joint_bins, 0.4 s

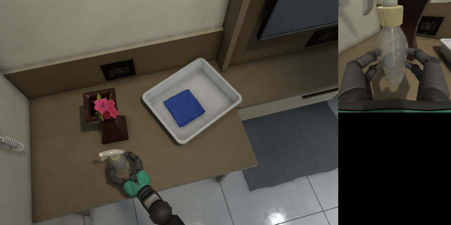R joints -71 94 94 0 -15 90, 339 858 122, 31 92 -26, 95 -32 0, 50, tips 18 -35 146, 18 31 146, -18 31 146, -18 -35 146. Torso joints 616. Camera 225 571 1078, 36 22 -91, 51 -86 -1

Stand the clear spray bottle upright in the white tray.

128 128 128 128 127 128 72 128 128 128 128 128 128 128 128 128 128 128 128 160
